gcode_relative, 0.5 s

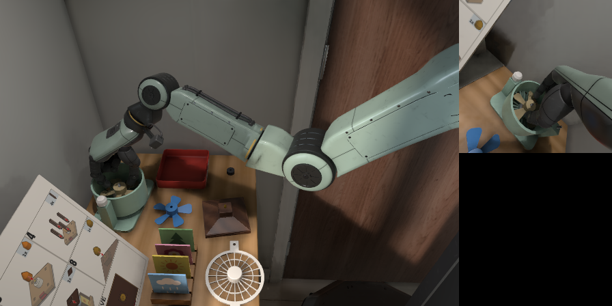R 763 -162 836, 3 0 -100, 98 19 3, 22, tips 19 27 148, 20 85 150, 8 52 90, -13 49 80. Base. Camera 468 411 1426, 3 -76 -65, -100 -4 0

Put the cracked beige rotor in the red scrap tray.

G91 G1 X0.2 Y-0.3 Z-8.1 A0.0 B0.0 C0.0 S21.0
M100 (thumb) -0.1 1.6 0.0
